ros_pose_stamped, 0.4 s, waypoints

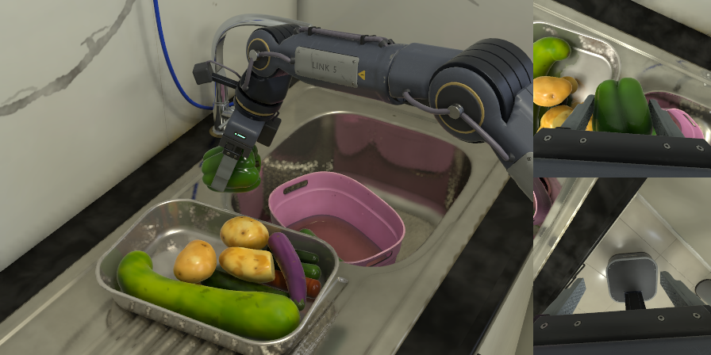R 441 61 1036, 0 0 -100, 0 -100 0, 110. L 595 615 976, 17 33 -93, 90 -44 0, 77. Camera -352 743 1652, 79 -16 -59, -21 -98 -2
right_pose: {position: {x: 0.4413, y: 0.0611, z: 1.0357}, orientation: {x: 1.000, y: 0.000, z: -0.001, w: 0.001}}
right_gripper: {position: 0.1100}
left_pose: {position: {x: 0.5946, y: 0.6145, z: 0.9757}, orientation: {x: -0.833, y: -0.520, z: -0.161, w: 0.098}}
left_gripper: {position: 0.0766}

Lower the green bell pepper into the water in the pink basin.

right_pose: {position: {x: 0.4414, y: 0.0615, z: 1.0356}, orientation: {x: 1.000, y: 0.000, z: -0.001, w: 0.000}}
left_pose: {position: {x: 0.6420, y: 0.4883, z: 0.9194}, orientation: {x: -0.932, y: -0.325, z: -0.157, w: 0.037}}
left_gripper: {position: 0.0721}
